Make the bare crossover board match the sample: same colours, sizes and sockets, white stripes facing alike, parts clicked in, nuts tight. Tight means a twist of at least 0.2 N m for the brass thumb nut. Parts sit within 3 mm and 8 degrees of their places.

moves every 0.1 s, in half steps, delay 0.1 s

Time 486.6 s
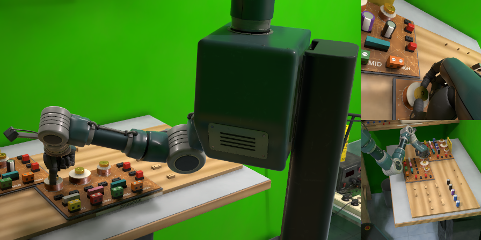C521 R424664562500600500486500599011t517528607i517565609m506543567r490540559l479539554e508635554

R499500496500510500500t500497499i500501499
R501500496500510500500t499494501i499506499m500500501r500500501l501500501
Rt499494500i499508499m500500504r500500503l501500502
Rt499497500i499507499m500500505r500500504
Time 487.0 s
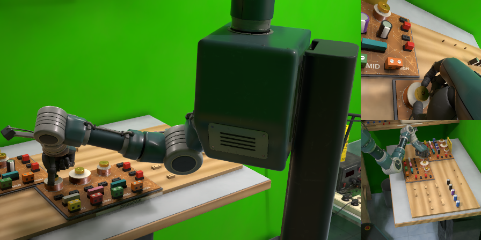C521 R424664562500600500493500600018t517523607i517569608m506543568r490540560l479539554e506635553

Ri500502499m500500505l500500502
Rr500501503l500500502
Rt500503499i500497500m500500502r500500503l500500504
R503498499t501505500i500496501
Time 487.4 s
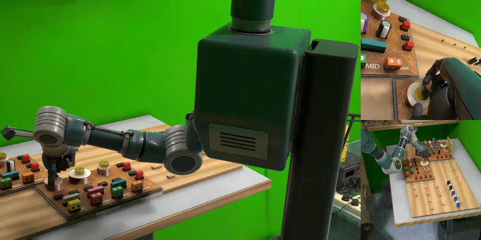C521 R424664562500600500493500600022t516521607i517573607m506543573r490540564l479539557e506635552

R504500501502498501500i500496501
Ri501495500
R503500499500496500500i501495500
Rt500501500i501495500
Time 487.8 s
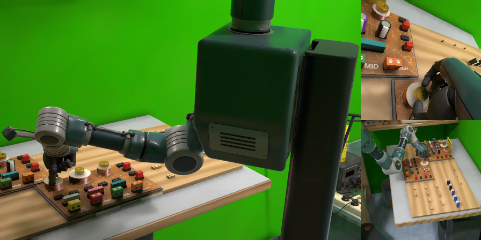C521 R424665563500600501492499600014t517526607i517568608m506543574r490540566l479539560e506635553

R501500496500496500500t499496500i500495500
R501500498500496500500t500499499i500499499
R501500496500494500500t501506497i501493496m500500499r500500498l500500499
R501500496500492500500t501515495i502488493m500500497r500500497l501500497
